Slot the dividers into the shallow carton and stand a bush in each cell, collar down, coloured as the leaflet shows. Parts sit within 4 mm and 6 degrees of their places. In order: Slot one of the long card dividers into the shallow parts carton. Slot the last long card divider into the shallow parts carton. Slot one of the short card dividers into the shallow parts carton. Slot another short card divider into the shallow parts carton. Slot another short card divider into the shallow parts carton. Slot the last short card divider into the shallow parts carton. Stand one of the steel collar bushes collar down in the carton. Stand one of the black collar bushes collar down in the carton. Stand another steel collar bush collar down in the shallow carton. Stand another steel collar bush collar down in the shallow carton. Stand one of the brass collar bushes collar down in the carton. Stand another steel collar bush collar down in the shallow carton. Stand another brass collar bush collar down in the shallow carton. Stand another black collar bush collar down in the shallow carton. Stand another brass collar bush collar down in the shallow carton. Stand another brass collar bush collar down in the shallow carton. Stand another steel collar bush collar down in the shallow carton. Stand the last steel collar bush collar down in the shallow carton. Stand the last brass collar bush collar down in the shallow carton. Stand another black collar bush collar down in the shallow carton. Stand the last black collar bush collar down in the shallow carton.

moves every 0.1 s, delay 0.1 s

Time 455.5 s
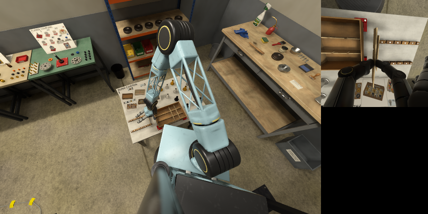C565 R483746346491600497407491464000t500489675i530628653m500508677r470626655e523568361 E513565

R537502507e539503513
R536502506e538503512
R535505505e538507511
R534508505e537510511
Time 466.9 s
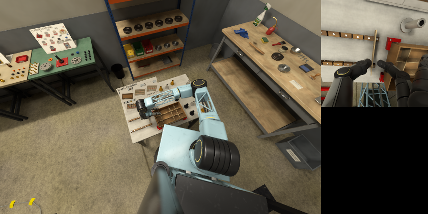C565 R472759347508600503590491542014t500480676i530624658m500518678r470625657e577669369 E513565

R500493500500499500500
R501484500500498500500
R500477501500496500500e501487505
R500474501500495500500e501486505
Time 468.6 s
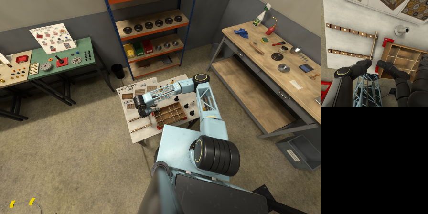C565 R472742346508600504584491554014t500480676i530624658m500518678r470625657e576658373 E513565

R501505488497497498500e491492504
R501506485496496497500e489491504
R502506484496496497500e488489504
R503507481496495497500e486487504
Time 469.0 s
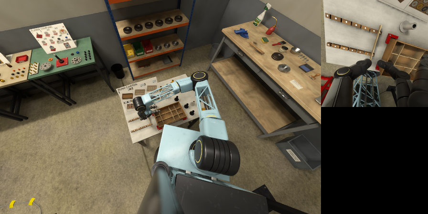C565 R472744340512599500581491559014t500480676i530624658m500518678r470625657e572653375 E513565

R504508478495495496500e483485505
R505508478494495496500e481483505
R506509476493494495500e480483505
R509508475493494494500e477480505
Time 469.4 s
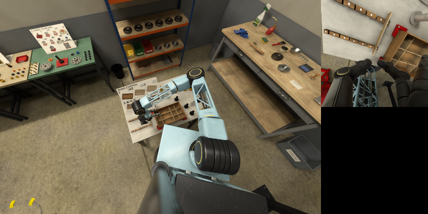C565 R474748330518598493575491566014t500480676i530624658m500518678r470625657e564647377 E513565

R510508475493495494500e475478504
R512508475493496494500e474477503
R514507476493496493500e473475503
R516506478493496492500e471475501
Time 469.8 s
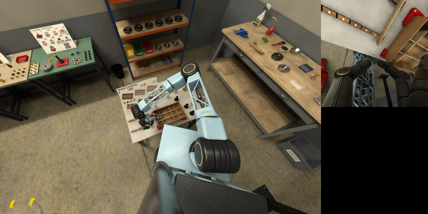C565 R480751319528595486569491572014t500480676i530624658m500518678r470625657e552636379 E513565

R517505480493497492500e471473500
R518504482493499492500e468470498
R520503485494500491500e466471496
R521501489495500490500
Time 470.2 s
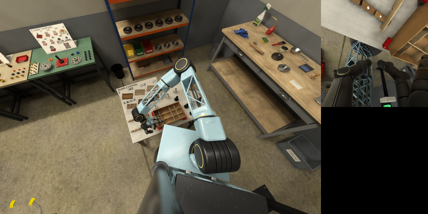C565 R488753311539589478566489574014t500480676i530624658m500518678r470625657e539624378 E513565

R522501492496501490500
R524500497497502490500
R524499501499503490500
R522498505500504490500
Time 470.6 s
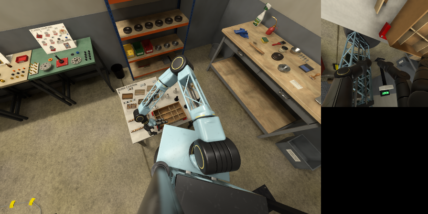C565 R498753309551582473566483573014t500480676i530624658m500518678r470625657e537624378 E513565

R519497508501505491500e460453489
R516497510501506493500e419416472
R509496512503507495500e410416459
R505495512504508497500e431437461
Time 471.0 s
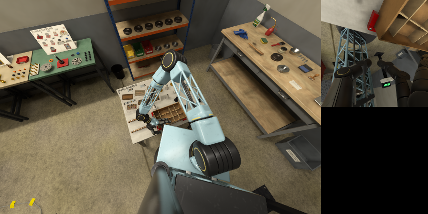C565 R505753311557576470569475568014t500480676i530623658m500518678r470625657e516603371 E513565

R499492515505508501500e452450467
R495496512504507503500e468467475
R491498511504506504500e474474477
R486499512506505506500e475474476
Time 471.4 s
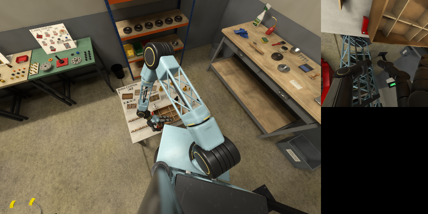C565 R503751317551580469577473558014t500480676i530623658m500518678r470625657e499586358 E513565

R484499512506505507500e477476476
R482497514507505508500e479476476
R480497516508505509500e481477476
R480496517508504509500e482478476
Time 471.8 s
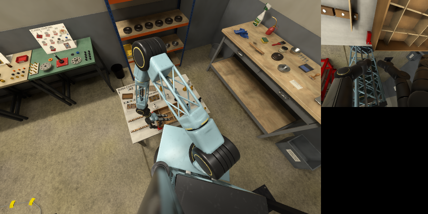C565 R495751323540588474584477549014t500480676i530623658m500518678r470625657e490576348 E513565

R479495518508503509500e484480476
R479494519508503509500e486481477
R480493520508502508500e488483478
R480492520509502508500e489483479
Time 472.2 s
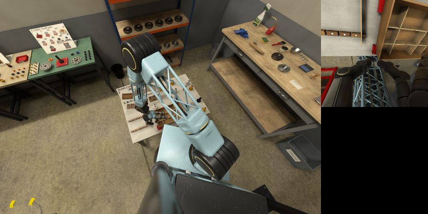C565 R486748331527595483589482543014t500480676i530623658m500518678r470625657e484568339 E513565

R481492519509502508500e490485481
R483491519508502507500e491486482
R484491517507501507500e492488483
R485491516507501506500e493489484
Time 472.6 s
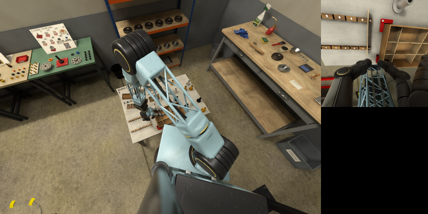C565 R478745340516598494591487538014t500480676i530623658m500518678r470625657e481562332 E513565

R488492514506501505500e494491486
R490493512505501504500
R491493510504501504500
R493494507503500503500
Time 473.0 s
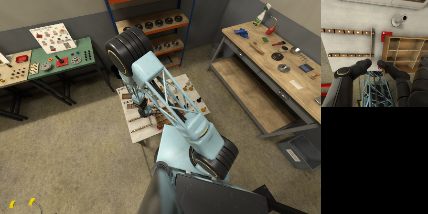C565 R473741345510599501593490536014t500480676i530623658m500518678r470625657e479559328 E513565

R496496505503500502500
hold
hold
R500500501
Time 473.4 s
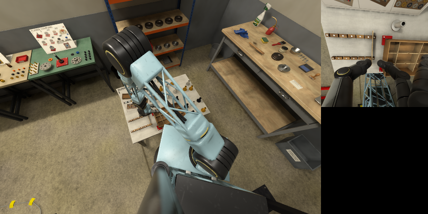C565 R472740347508600503593491536014t500480676i530623658m500518678r470625657e479558326 E513565

hold
hold
R500507499
R500516499
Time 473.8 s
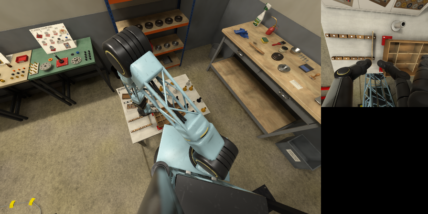C565 R471741347508600503593491536014t500480676i530623658m500518678r470625657e478559327 E513565

R500524499
R500527500
R500528500
R499527500
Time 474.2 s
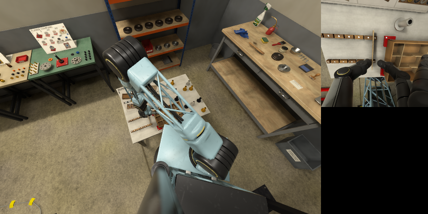C565 R471753347508600503593491536014t500480676i530623658m500518678r470625657e473569329 E513565

R500528499
R499528499
R500528499
R501526500
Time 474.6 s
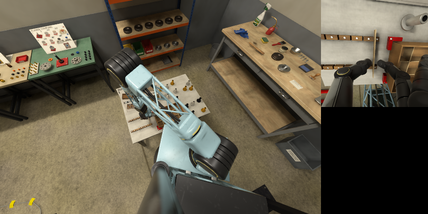C565 R471765347509600503593491536014t500480676i530623658m500518678r470625657e469581331 E513565

R503520500
R502513501
R501507500
hold
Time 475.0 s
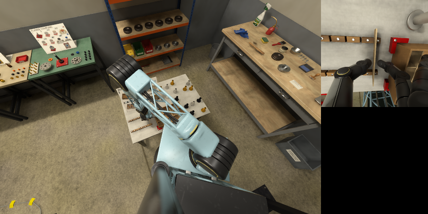C565 R471771347508600503593491536014t500480676i530623658m500518678r470625657e467587332 E513565

hold
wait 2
Rt500501500m500499500
Rt500505500m500496500
hold
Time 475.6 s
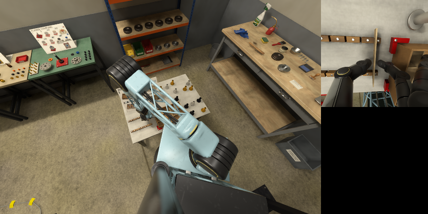C565 R471772347508600503593491536013t500481676i530623658m500517678r470625657e467587332 E513565

Rt500505500m500496500
Rt500505500m500496500
Rt500505500m500496500
Rt500505500m500496500
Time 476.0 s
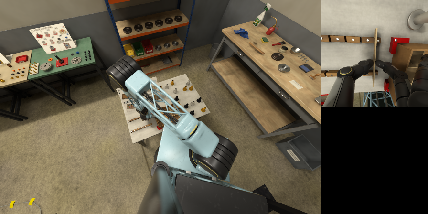C565 R471772347508600503593491536002t500487676i530623658m500512678r470625657e467587332 E513565

Rt500504500m500495500
Rt500508496i500499500m500486494r500497503
Rt500518490i500496503m500471483r500493506
Rt500526485i500493506m500461474r500493506
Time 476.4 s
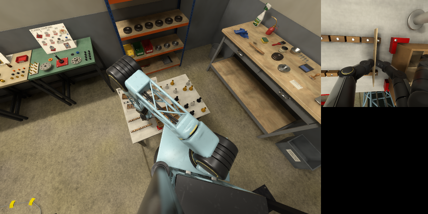C565 R471771347508600503593491536000t500489675i530619662m500510678r470623659e467587332 E513565

Ri500493505r500492506
Rt500525486i500494504m500461476r500492506
Ri500495504r500492506
Ri500492505r500492505
